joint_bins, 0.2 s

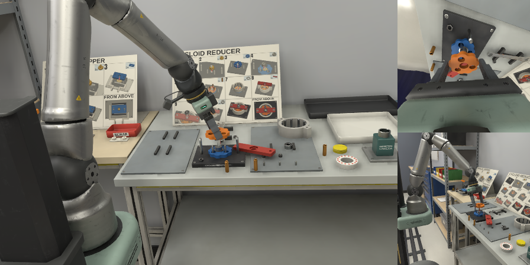R joints 8 14 -23 122 -16 30 53, 419 -270 88, 12 -34 -93, 94 35 -1, 73. Torso joints 477. Base. Camera -603 -403 518, 91 16 -39, 14 -99 -10

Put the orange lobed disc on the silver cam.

128 130 128 129 128 126 128 146 128 128 128 128
